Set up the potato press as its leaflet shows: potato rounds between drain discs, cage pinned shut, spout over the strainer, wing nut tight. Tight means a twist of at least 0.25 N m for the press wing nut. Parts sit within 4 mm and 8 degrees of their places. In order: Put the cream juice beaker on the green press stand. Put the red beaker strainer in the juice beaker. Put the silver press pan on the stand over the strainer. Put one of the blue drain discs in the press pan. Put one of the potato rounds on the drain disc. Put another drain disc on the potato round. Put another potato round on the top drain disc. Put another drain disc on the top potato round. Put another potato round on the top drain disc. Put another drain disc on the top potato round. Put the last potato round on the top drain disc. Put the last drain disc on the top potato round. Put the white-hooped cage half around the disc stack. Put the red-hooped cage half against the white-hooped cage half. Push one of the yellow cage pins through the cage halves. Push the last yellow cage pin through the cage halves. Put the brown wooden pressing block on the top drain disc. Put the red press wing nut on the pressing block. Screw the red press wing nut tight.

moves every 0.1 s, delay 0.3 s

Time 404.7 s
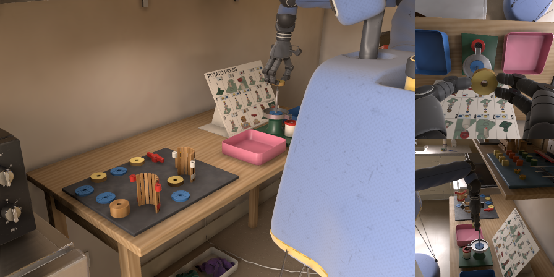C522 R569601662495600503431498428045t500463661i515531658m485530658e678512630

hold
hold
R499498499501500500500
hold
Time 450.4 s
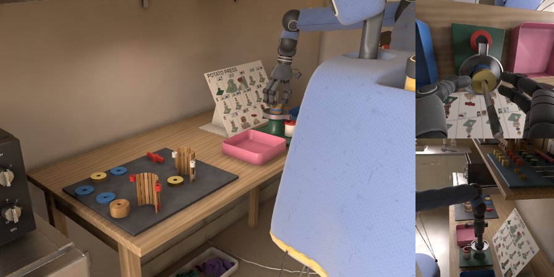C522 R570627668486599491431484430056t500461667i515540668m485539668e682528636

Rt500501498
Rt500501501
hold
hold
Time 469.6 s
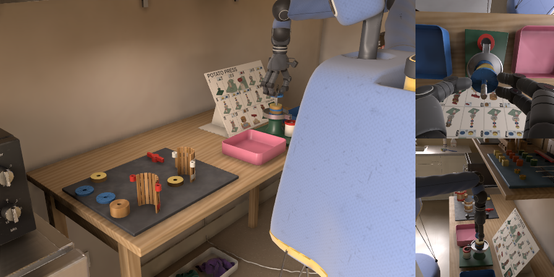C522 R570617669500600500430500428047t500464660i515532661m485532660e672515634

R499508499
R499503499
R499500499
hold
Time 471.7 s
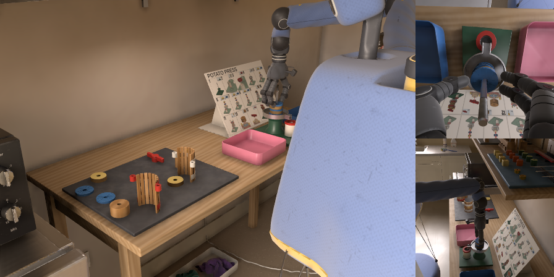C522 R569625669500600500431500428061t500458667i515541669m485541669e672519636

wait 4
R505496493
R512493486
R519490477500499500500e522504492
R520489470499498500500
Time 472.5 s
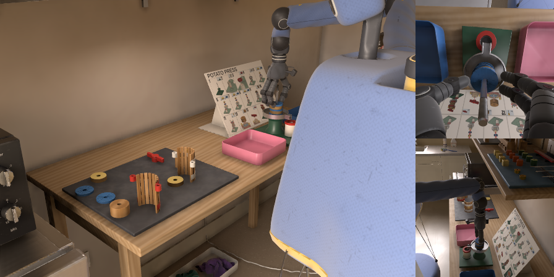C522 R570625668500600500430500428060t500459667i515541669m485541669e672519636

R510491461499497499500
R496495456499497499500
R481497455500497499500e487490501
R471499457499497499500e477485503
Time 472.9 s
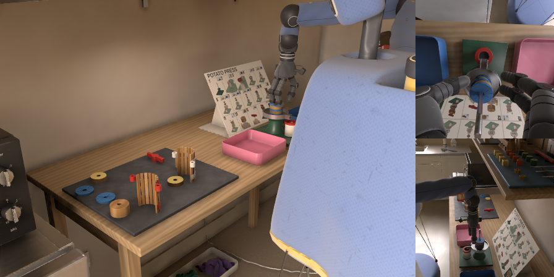C522 R577621659500600500432500427060t500459667i515541669m485541669e680521633

R466499459499497500500e471484505
R464500460e468486507
R460504465500500502500e464488508
R456508471500503503500e460492509
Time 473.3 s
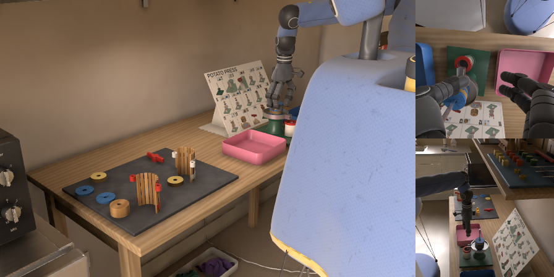C522 R569621641501600501435501424060t500459667i515541669m485541669e676517633

R452510477501505504500e458495509
R450510481502506504500e457497509
R449510484502506504500e456498508
R450509486502507505500e456499507
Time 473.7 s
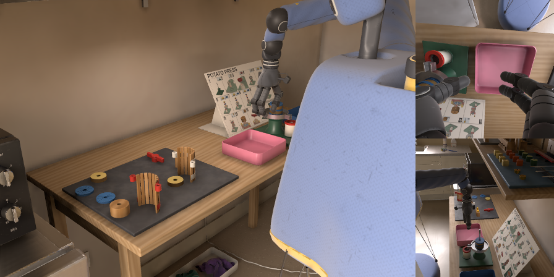C522 R552623628499600502434501425060t500459667i515541669m485541669e660510636

R450509486502507505500e455500506
R449509485502507505500e453501505
R449511485502506504500e451504504
R450512486502506504500e451505503
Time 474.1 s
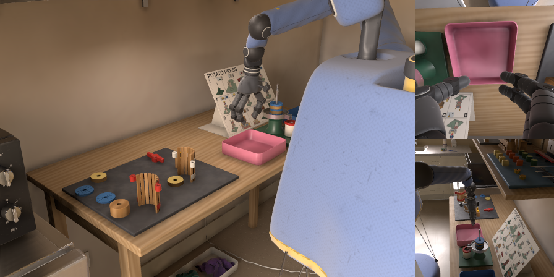C522 R532627622495600506427500432060t500459667i515541669m485541669e640507638

R449513489501505503500e450507501
R449511493500504502500e451508500
R450513494500504502500e451511499
R450513494500504502500e452512498
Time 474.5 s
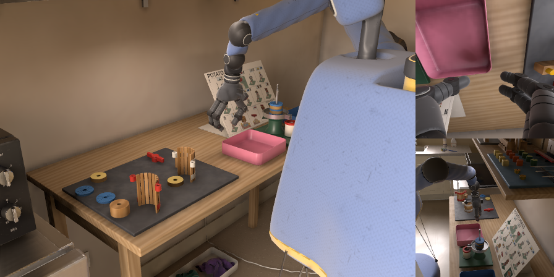C522 R511633617491599509421499439060t500459667i515541669m485541669e618506639

R451513493500504501500e453513496
R451512492500504501500e453513494
R450512492500504502500e453514493
R450512491500504502500e455514491
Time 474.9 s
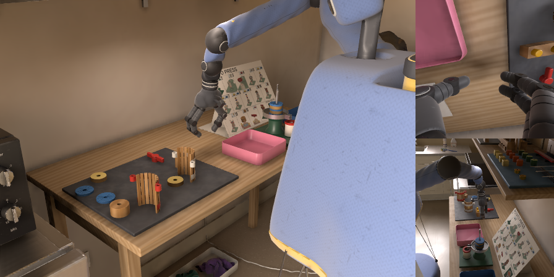C522 R491638615491599509418498443060t500459667i515541669m485541669e596509637

R452509485500503501500e454513488
R453505477500503501500e454512485
R456503469500504501500e456510483
R460504465500504502500e458510482
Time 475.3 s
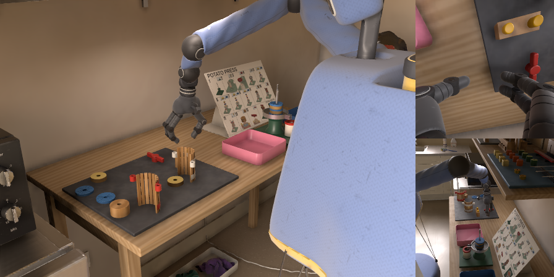C522 R470644612491599509414497448060t500459667i515541669m485541669e576513633

R463503465500504502500e461509481
R463501466500503501500
R462501466500503500500
R461502465499504500500e460512475
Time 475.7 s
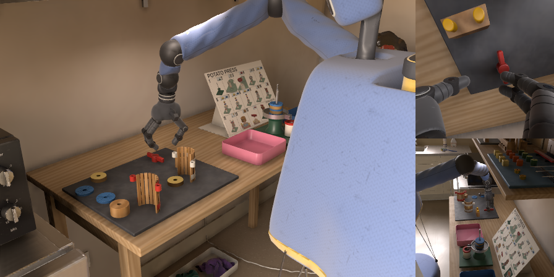C522 R453646599491599509412496453060t500459667i515541669m485541669e558517625

R461502464498504499500e460512473
R462500465498503499500e461511471
R462499466498503499500e462512469
R461500466498503498500e461514467
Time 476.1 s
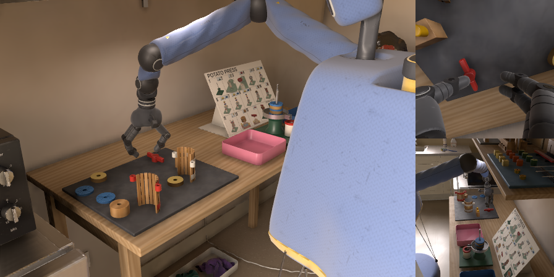C522 R437647585492599508409496458060t500459667i515541669m485541669e541520615

R459501464497503498500e460516464
R458501463497503498500
R461502466498502498500
R466501471498501498500
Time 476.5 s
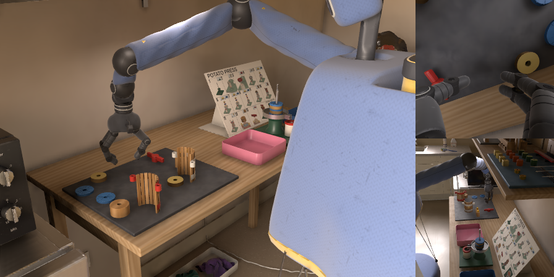C522 R421647571496600505407498462060t500459667i515541669m485541669e525524602

R475501479498500498500
R483500485498500499500
R491499492
hold
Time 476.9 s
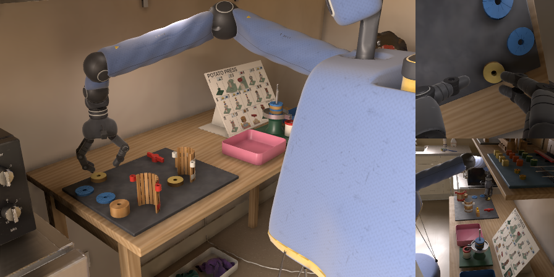C522 R406648558500600501406500465060t500459667i515541669m485541669e510531585

hold
hold
hold
hold
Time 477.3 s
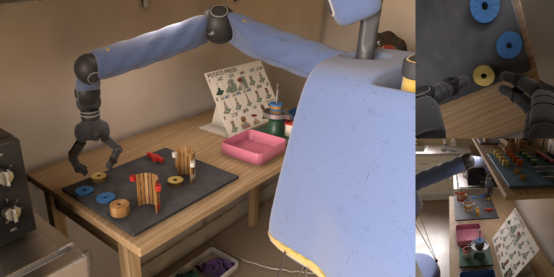C522 R402648555501600500406500465060t500459667i515541669m485541669e506533579

hold
R502499501
hold
R501500501
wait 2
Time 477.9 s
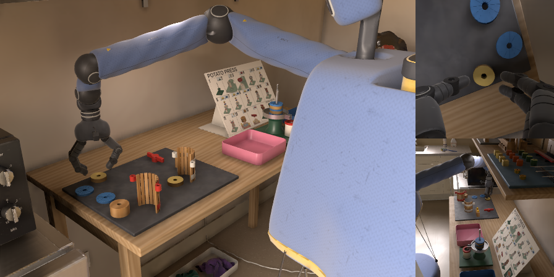C522 R402648555500600500406500465060t500459667i515541669m485541669e506533580

R502500499
R503503498e498501498
R503506498e498504498
R503509498
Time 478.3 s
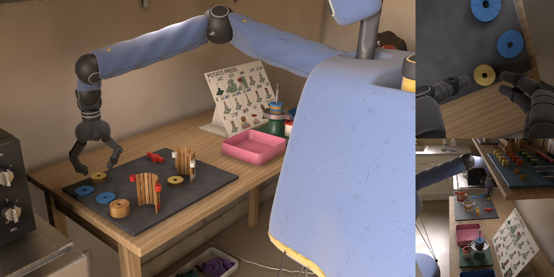C522 R402649556500600500406500465060t500459667i515541669m485541669e506533580

R502510499
R501509500
R501508500
R501505499
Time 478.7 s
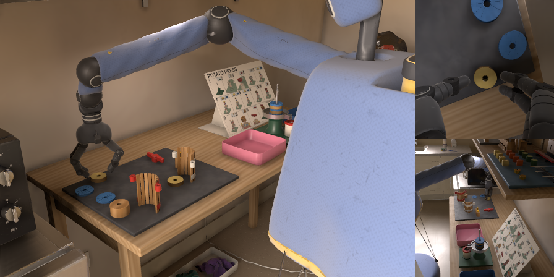C522 R403652555500600500406500465060t500459667i515541669m485541669e507534580

hold
R501499499
hold
hold
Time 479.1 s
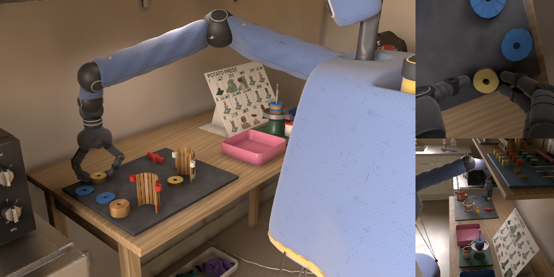C522 R403655555500600500406500465060t500459667i515541669m485541669e506537581

R501501500t500504495i500495492m500495492
R501502499t500505493
R501501499i500495493m500495493
Ri500495497m500495497
Ri500495499m500495499
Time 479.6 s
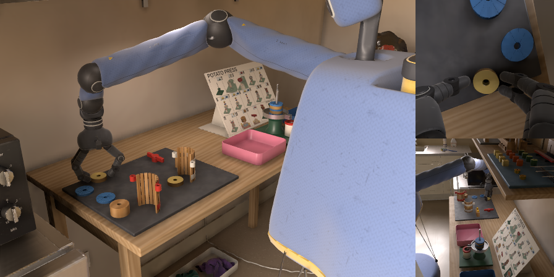C522 R403656555500600500406500465055t500461665i515537665m485538665e506537581

Rt500501498m500495499
Rt500502499i500495500m500495500
Rt500499503i500499500m500499500
Rt500501502i500499499m500499499
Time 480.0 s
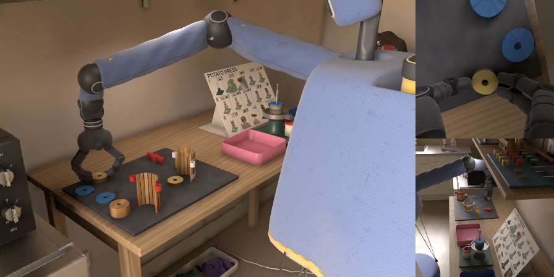C522 R403656555500600500406500465047t500463660i515532660m485532660e506537581

Rt500502502i500498499m500498499
Rt500503500
Rt500504497i500497499m500497499
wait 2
R501497499t500503499
R501494499
R501491499
